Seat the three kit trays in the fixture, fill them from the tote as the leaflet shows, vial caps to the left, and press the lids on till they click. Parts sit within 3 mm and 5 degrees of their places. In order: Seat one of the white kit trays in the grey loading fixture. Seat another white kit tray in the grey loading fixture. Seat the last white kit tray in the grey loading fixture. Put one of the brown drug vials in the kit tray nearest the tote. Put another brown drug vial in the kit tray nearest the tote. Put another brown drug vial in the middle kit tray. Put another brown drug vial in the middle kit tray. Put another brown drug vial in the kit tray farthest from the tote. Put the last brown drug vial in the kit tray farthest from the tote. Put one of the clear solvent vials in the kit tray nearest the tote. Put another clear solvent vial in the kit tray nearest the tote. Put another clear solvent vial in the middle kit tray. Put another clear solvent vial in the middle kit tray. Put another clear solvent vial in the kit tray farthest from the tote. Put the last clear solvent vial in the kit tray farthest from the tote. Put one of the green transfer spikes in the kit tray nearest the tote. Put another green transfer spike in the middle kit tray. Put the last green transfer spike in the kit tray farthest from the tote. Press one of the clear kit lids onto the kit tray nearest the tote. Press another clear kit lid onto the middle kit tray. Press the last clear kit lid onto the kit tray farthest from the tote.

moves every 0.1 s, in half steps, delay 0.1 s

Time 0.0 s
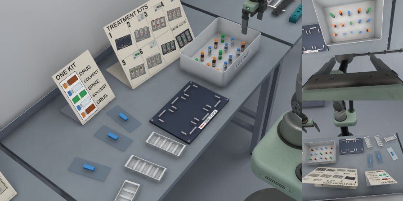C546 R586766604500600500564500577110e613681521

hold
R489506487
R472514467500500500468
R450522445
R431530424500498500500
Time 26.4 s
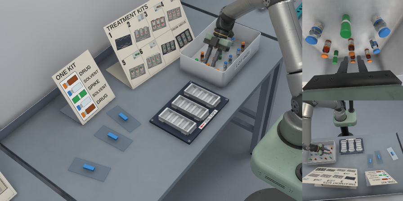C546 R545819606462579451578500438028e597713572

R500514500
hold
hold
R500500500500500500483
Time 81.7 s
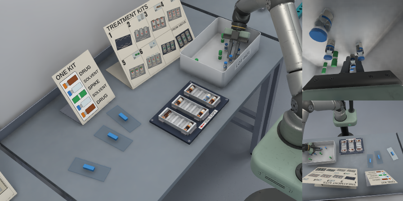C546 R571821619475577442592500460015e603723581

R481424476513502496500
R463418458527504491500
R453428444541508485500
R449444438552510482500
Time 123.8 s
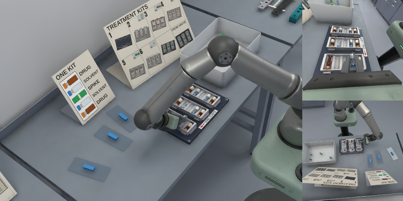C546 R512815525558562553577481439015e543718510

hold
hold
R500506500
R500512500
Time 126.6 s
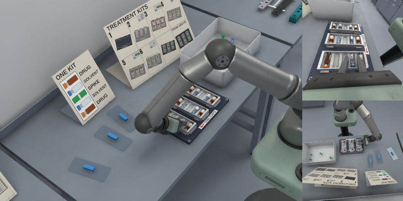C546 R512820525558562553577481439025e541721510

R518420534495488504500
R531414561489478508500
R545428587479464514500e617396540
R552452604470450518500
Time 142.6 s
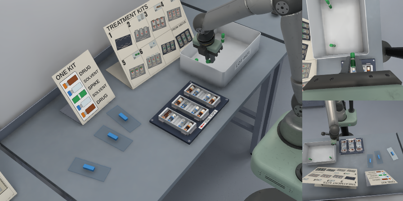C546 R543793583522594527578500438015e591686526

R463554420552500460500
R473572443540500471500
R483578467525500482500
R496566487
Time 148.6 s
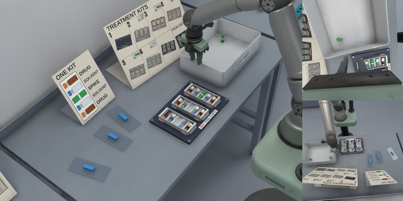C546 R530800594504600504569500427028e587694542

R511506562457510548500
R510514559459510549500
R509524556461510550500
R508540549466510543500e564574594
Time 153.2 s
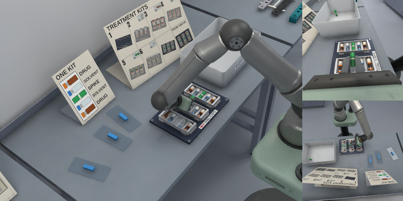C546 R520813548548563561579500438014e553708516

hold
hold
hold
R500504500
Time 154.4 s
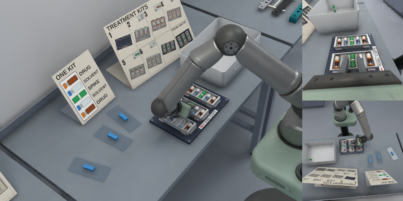C546 R520819547548563561579500438024e549712515

hold
hold
hold
hold
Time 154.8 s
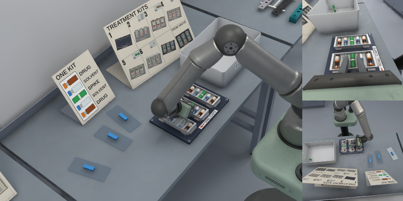C546 R520819547548563561579500438024e549712515

hold
hold
hold
hold
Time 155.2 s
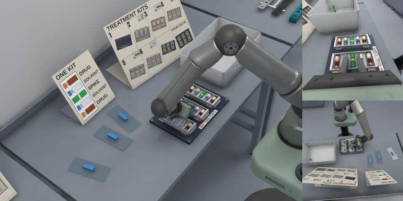C546 R520819547548563561579500438024e549712515

hold
hold
hold
hold
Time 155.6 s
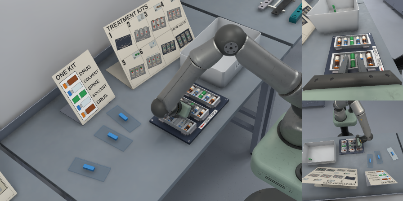C546 R520819547548563561579500438024e549712515

hold
hold
hold
hold
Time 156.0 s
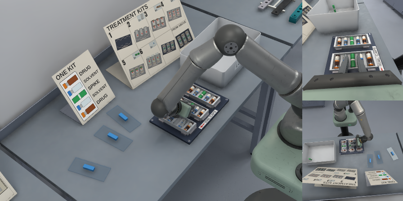C546 R520819547548563561579500438024e549712515

hold
hold
hold
hold
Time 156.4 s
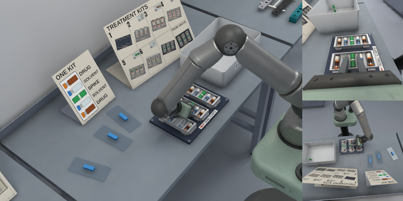C546 R520819547548563561579500438024e549712515

hold
hold
hold
hold
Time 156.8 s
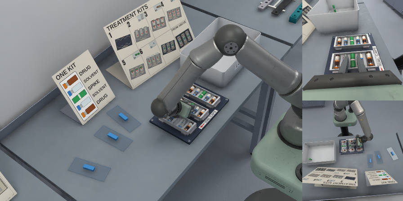C546 R520819547548563561579500438024e549712515

hold
hold
hold
hold
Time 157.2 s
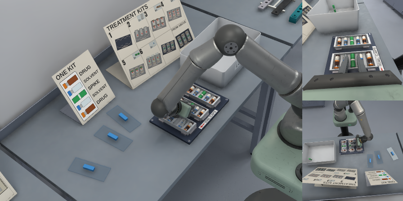C546 R520819547548563561579500438024e549712515

hold
hold
hold
hold
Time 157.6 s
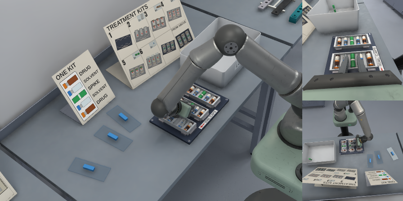C546 R520819547548563561579500438024e549712515

R502472501
R504442509499502502504
R517424533493512505500
R528420559487522511500
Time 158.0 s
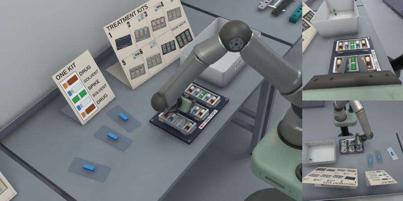C546 R521811548548564560578500437028e553708515

R540436584479538523500
R546460598473552531500
R549482606473558538500e572474569
R548494604477560544500e571480566
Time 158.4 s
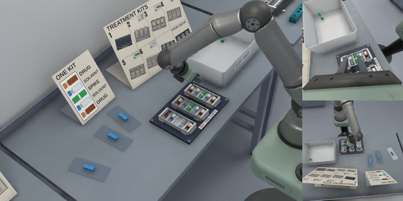C546 R530799567549581531554500416028e568697525

R549500602482560547500
R546506603487560547500
R546510603492560550500
R546510603498560551500
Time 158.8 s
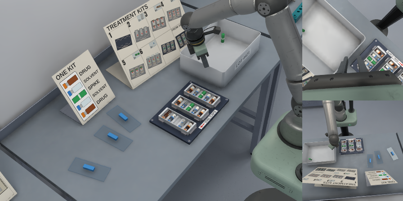C546 R540799590524597502510500400028e583694538

R545508600506560550500
R543508599511560548500
R542510601518560548500
R541510603523560546500e553498523
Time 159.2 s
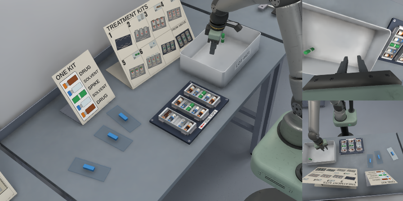C546 R550801613487599505464500407028e595693545

R540510602527560543500e551502527
R539514603532558539500e547508531
R539518603531552532500e543518543
R541522603528544524500e546530555
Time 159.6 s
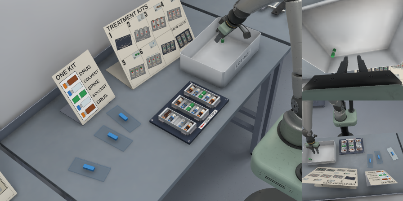C546 R559804636466587536427500432028e606693551

R536528591519530515500e543538561
R526532572512516508500
R513534545
R506532523
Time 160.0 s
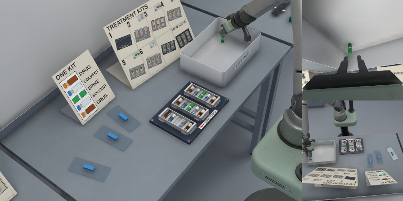C546 R567810654467578553415500448028e615701563

R500520509502500501500
hold
hold
hold
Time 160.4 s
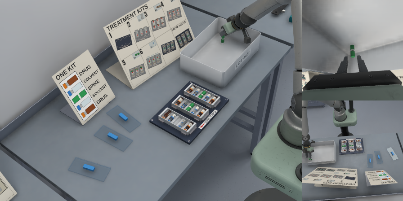C546 R567813656467578554415500448028e617704568

hold
hold
hold
hold
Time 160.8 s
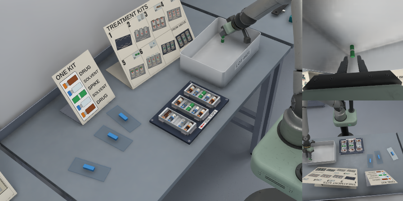C546 R567813656467578554415500448028e617704568

hold
R500502500
R500514500
R501526498
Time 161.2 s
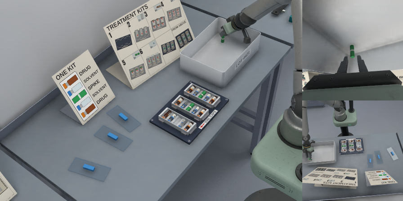C546 R567814656467578554415500448028e617704568

R500532500
R502530501
R502522501
R501514498
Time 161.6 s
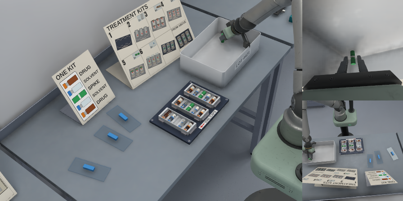C546 R567820656467578554415500448028e619708571

hold
R500502500
R500500500500500500482
hold
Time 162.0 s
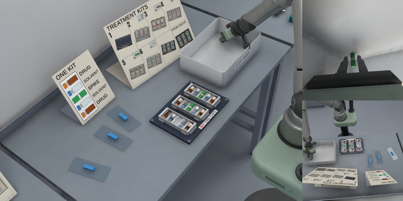C546 R567822656467578554415500448026e619709573

hold
hold
hold
hold
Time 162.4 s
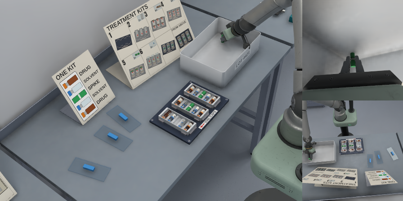C546 R567822656467578554415500448015e619709573

hold
hold
hold
hold
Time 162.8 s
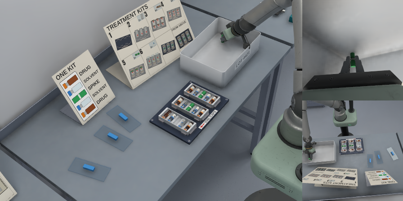C546 R567822656467578554415500448015e619709573

hold
hold
hold
hold
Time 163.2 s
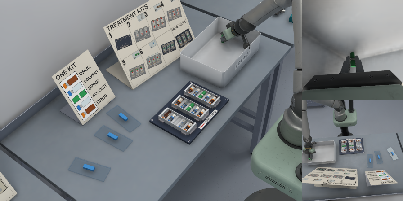C546 R567822656467578554415500448015e619709573

hold
hold
hold
hold
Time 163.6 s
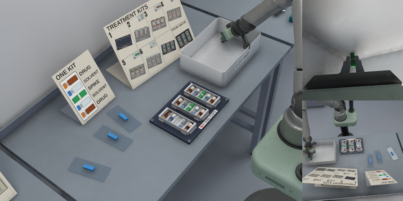C546 R567822656467578554415500448015e619709573

hold
hold
hold
hold
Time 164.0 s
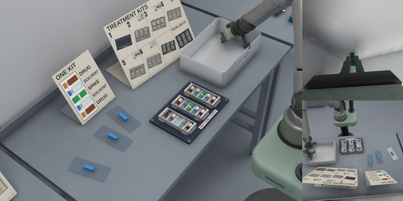C546 R567822656467578554415500448015e619709573

hold
hold
hold
hold
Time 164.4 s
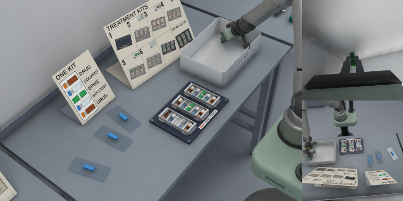C546 R567822656467578554415500448015e619709573

hold
hold
R500474500
R499442497
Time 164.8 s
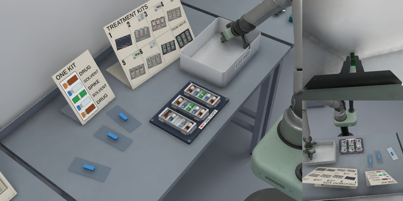C546 R567821656467578553415499448015e619709573

R493414483497494496500
R483400467492488494500
R470404441485480490500
R461420419479470484500
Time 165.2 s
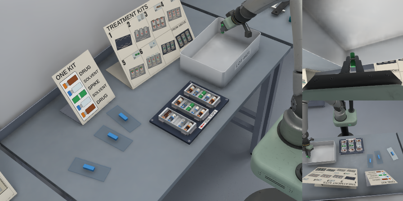C546 R565802651466580549418500442015e613698560

R454446402474458475500e467468438
R451468394471450469500
R449486390471448465500
R448496387475448462500
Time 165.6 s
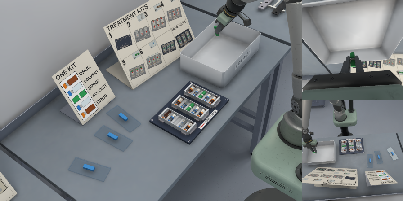C546 R555791629471593522441501419015e605691546

R446500386480446460500
R445502388484446458500
R445504388487446455500
R444504387492446455500e447510484
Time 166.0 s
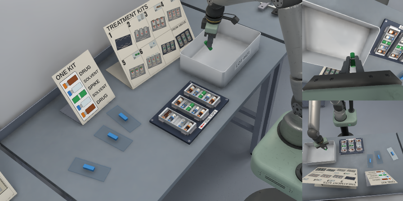C546 R543791604497600501478501402015e596690541

R444504387496446455500
R444502387502446454500
R442504386507448456500
R442504386510448458500
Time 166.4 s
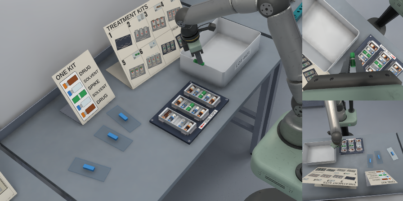C546 R531791579530595506519500402015e583692535

R444504387515446458500
R443506385520448461500e428528452
R444516386523450465500
R447526389524452467500
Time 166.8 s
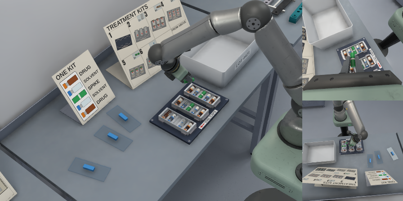C546 R519792554549580534556501417015e568697525

R450544397522460475500
R457558410515472483500
R469568439510482489500
R481570463506490497500
